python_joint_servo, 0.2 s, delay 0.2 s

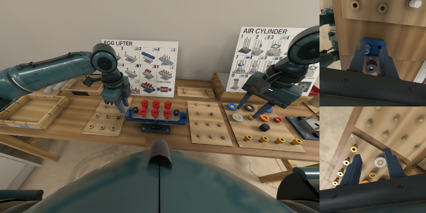R joints 120 76 -108 126 102 -95 99, 344 -311 164, 0 0 -100, 77 64 0, 43. L joints 84 43 -80 115 88 -97 -31, 404 150 112, 1 0 -100, 98 -22 1, 26. Torso joints 316. Base. Head 0 49. Camera 107 0 453, 66 0 -75, 0 -100 0
right.servo_j([2.087, 1.325, -1.888, 2.195, 1.781, -1.649, 1.733])
right.gripper.move(0.043)
left.servo_j([1.474, 0.754, -1.402, 2.010, 1.544, -1.690, -0.540])
left.gripper.move(0.026)
torso.move(0.316)
base.move(0.000, 0.000, 0.000)
head.move(-0.002, 0.850)

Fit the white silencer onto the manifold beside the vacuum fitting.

right.servo_j([2.082, 1.326, -1.892, 2.197, 1.775, -1.643, 1.733])
left.servo_j([1.466, 0.786, -1.395, 1.897, 1.527, -1.689, -0.977])
torso.move(0.319)
